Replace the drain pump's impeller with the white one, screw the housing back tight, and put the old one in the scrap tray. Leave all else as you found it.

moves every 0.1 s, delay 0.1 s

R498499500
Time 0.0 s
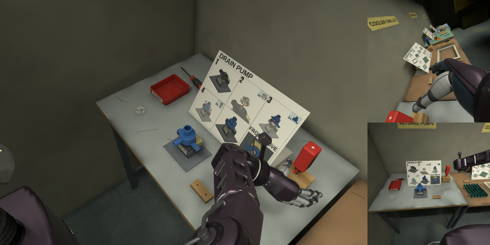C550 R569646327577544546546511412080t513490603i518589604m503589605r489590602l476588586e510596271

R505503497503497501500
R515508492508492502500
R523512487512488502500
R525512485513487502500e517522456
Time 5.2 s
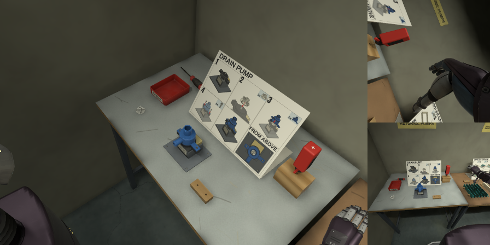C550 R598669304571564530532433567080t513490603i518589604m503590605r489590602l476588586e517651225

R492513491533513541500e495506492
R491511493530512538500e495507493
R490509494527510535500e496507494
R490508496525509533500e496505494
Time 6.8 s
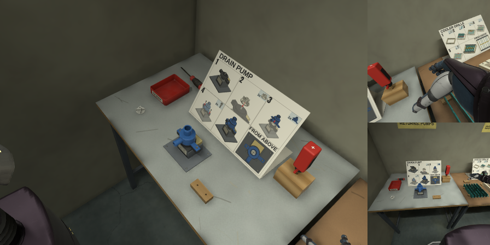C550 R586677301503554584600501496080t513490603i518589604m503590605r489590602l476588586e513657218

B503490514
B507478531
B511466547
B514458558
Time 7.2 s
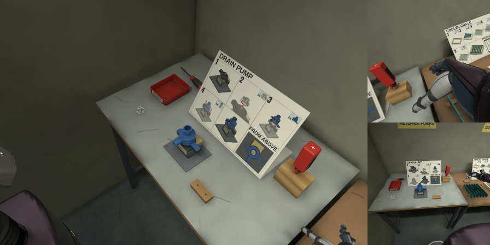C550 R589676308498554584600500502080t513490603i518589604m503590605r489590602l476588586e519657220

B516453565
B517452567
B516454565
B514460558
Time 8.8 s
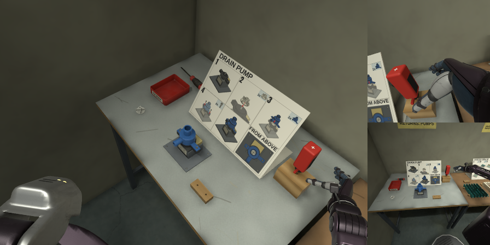C550 R601677346472554579594500533080t513490603i518589604m503589605r489590602l476588586e563657242

R502506503497496499500t500504501i500494501m500495500r500495500l500497502
R500503502t500505500i500495500m500495500r500495500l500496502
R499501500499499499500t500513502i500495501m500497500
R498500499500499499500t500503500i500499500m500497500
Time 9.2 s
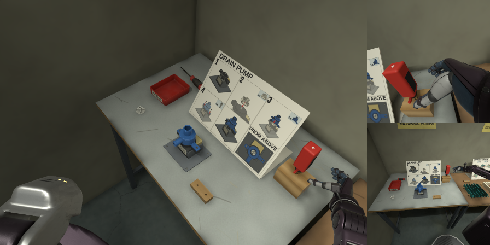C550 R602680347469557576593501537072t513497605i518581606m503582605r490582602l476583588e563657244

Rt500514501i500492501m500495500
Rt500496499i500502499m500499500
Ri500502499
Ri500504499
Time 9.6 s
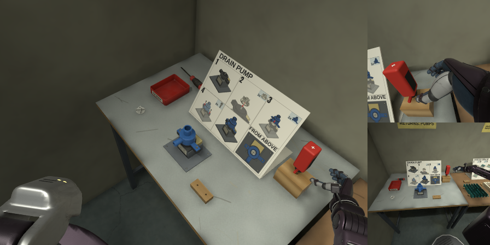C550 R602680346469557576592500538063t513503605i518578606m503579605r490581602l476582589e563657244

hold
R497506508500498500500
R492518521500494500500
R488526531500492500500
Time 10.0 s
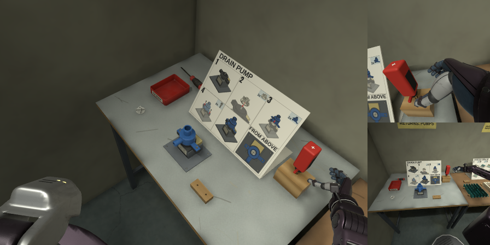C550 R601681348467557575592500540069t513498605i518580605m503580605r490581602l476582589e563657245

R486526533
R487523526500498500500
R489523517
R495519509
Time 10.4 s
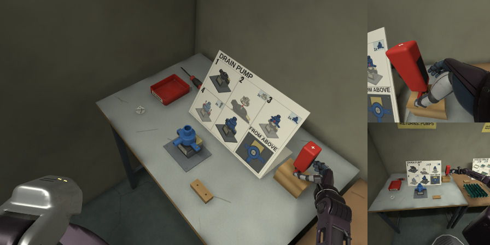C550 R597692360462557573589500546069t513498605i518580605m503580605r490581602l476582589e562664257

R502510507
R506502506
R506498506
R504498505
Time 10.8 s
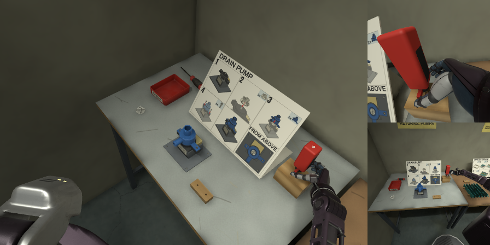C550 R598696363462557573589500546071t513497604i518580605m503580605r490581602l476582589e560667262

R503498504t500503500
R503498503t500505501
Rt501507501
R497498499
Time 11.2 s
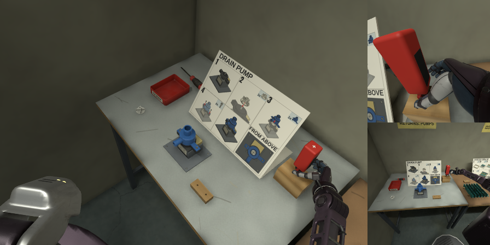C550 R600696364462557573589500546070t512497604i518580605m503580605r490581602l476582589e559667265

R491496495500499499500t500502500
R489489495500496500500
R491479498500493500500t500499500
R494472502500490500500
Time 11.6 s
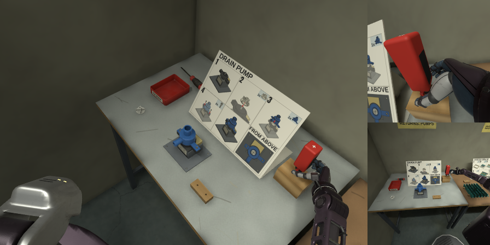C550 R597693363460557571587500549068t512499604i518580605m503580605r490581602l476582589e560666262

R495471504500489500500
R496476504500491500500
R498486502500495500500
R499494500500498500500
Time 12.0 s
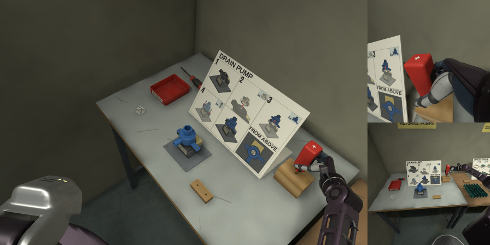C550 R596683364451557566580500560069t512498604i518580605m503580605r490581602l476582589e561663265

hold
R498498500
hold
hold
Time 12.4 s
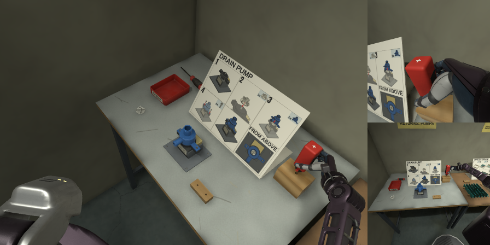C550 R595682364450557565580500561069t512498604i518580605m503580605r490581602l476582589e561662266

hold
Rt502514500i500488500m500487500r500487500l500502499
Rt503526500i500481500m500484500r500484500
Rm500485500l500502499
Rt502513500
